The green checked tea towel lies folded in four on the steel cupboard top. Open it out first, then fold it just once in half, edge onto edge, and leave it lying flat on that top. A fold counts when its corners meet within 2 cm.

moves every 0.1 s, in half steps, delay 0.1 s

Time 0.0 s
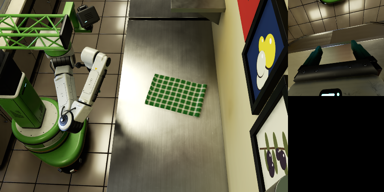C557 R425823478500600500505500600094e401802408

hold
R510500502500506500500e499486499
R528502504500514500500e496466496
R555504506500526500500e499434496
R583508510500538500497e510406502
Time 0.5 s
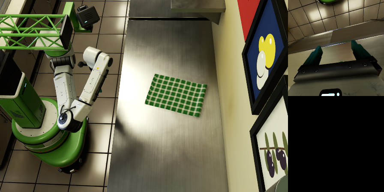C557 R431824479500600500516500599094e401795408

R601510512500546500500e524384514
R609510511501550499500e540406523
R611508511500552497500e560446526
R611508514500552497497
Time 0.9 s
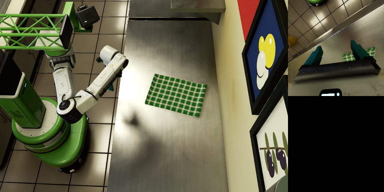C557 R453826481499600500549501587091e409777412

R610510515500552497500
R610510512501552499500
R611510514501552499500
R611510514499552499497
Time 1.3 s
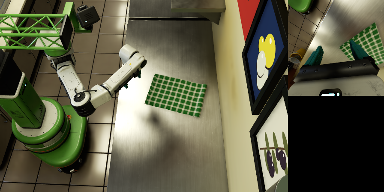C557 R476828484499600500578500563088e425775419

R611510514499552499500
R611508514500552497500
R610510515500552497500
R610510515500552500497
